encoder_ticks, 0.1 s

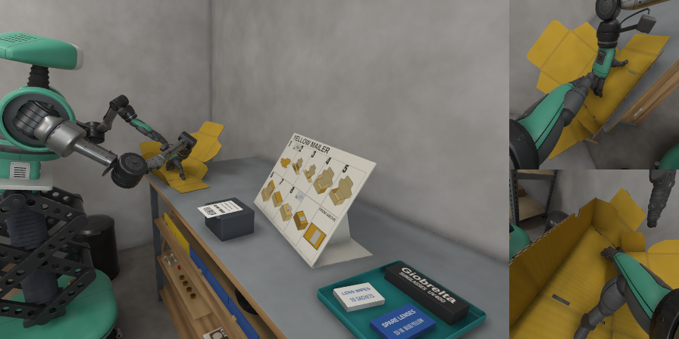R joints 62 23 -47 78 80 -81 -58, 547 -32 777, 1 2 -100, -9 100 2, 96, tips 15 -37 106, 21 130 107, 4 130 108, -13 131 104, -31 125 83. L joints 61 36 -45 132 44 -104 50, 439 69 906, -7 2 -100, -96 27 7, 27, tips 55 -104 74, 26 -141 100, 5 -151 106, -17 -144 97, -40 -123 85. Torso joints 174. Base. Camera 114 -1310 1224, 54 79 -29, 83 -56 4
2753,2306,1514,2936,2959,1128,1388,96,15,-37,106,21,130,107,4,130,108,-13,131,104,-31,125,83,2738,2458,1534,3549,2551,865,2616,27,55,-104,74,26,-141,100,5,-151,106,-17,-144,97,-40,-123,85,174,0,0,2048

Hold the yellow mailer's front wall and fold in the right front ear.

2752,2300,1501,2919,2946,1127,1385,96,16,-31,111,21,130,107,5,118,114,-13,131,104,-31,126,84,2769,2442,1500,3526,2528,846,2680,28,55,-104,74,26,-144,96,5,-154,101,-17,-144,97,-40,-123,85,174,0,0,2048
